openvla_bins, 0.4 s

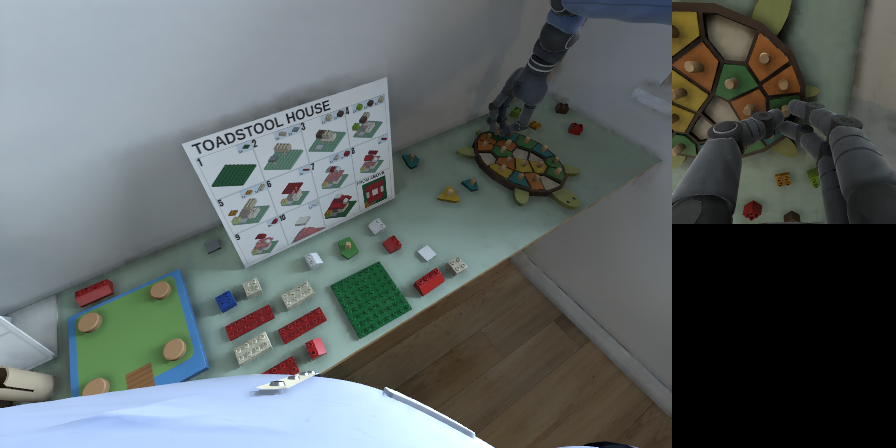R 501 -291 890, -3 54 84, -37 -79 50, 0, tips 0 -12 177, 15 14 179, -15 5 176. Base. Camera 613, -1 -58 -82

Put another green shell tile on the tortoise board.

128 129 130 128 128 128 0 128 128 128 128 128 128 128 128 128 128 128 128
